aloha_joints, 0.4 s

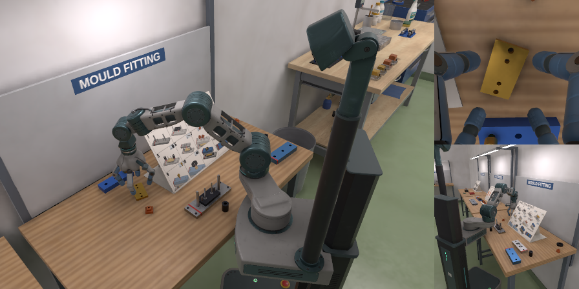R joints 65 -68 42 74 0 63 -8, 605 -133 913, 0 0 -100, 99 17 0, 88, tips 0 -53 157, 53 0 157, 0 53 157, -53 0 158. Torso joints 589. Base. Camera 134 794 1819, 11 -80 -59, -99 -14 -1
[1.140, -1.180, 0.740, 1.295, 0.007, 1.107, -0.137, 0.55, 0.000, -0.053, 0.157, 0.053, 0.000, 0.157, 0.000, 0.053, 0.157, -0.053, 0.000, 0.158, 0.589, 0.000, 0.000, 0.000]

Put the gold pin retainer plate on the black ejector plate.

[1.146, -1.180, 0.771, 1.351, 0.007, 1.020, 0.151, 0.55, 0.000, -0.054, 0.157, 0.053, 0.000, 0.157, 0.000, 0.054, 0.157, -0.053, 0.000, 0.158, 0.589, 0.000, 0.000, 0.000]
